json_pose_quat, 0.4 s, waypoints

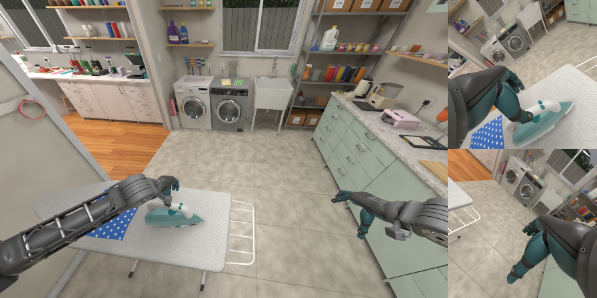R 427 -440 1170, 0 0 -100, 100 0 0, 96, tips 15 -12 123, 21 106 124, 4 106 125, -13 107 122. L 601 171 1109, 0 0 -100, -97 23 0, 58, tips 15 -10 124, 21 -83 125, 4 -84 125, -12 -84 122. Base. Head -6 41. Camera 244 -8 1665, 75 -7 -66, -10 -100 0
{"right": {"position": [0.427, -0.440, 1.170], "rotation": [0.001, 0.707, 0.707, 0.000], "gripper": 0.096, "thumb": [0.015, -0.012, 0.123], "index": [0.021, 0.106, 0.124], "middle": [0.004, 0.106, 0.125], "ring": [-0.013, 0.107, 0.122]}, "left": {"position": [0.601, 0.171, 1.109], "rotation": [0.001, -0.622, 0.783, 0.000], "gripper": 0.058, "thumb": [0.015, -0.010, 0.124], "index": [0.021, -0.083, 0.125], "middle": [0.004, -0.084, 0.125], "ring": [-0.012, -0.084, 0.122]}, "base": [0.000, 0.000, 0.000], "head": [-0.100, 0.721]}

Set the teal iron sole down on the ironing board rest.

{"left": {"position": [0.618, 0.198, 1.065], "rotation": [0.000, -0.620, 0.785, 0.001]}, "head": [-0.102, 0.721]}
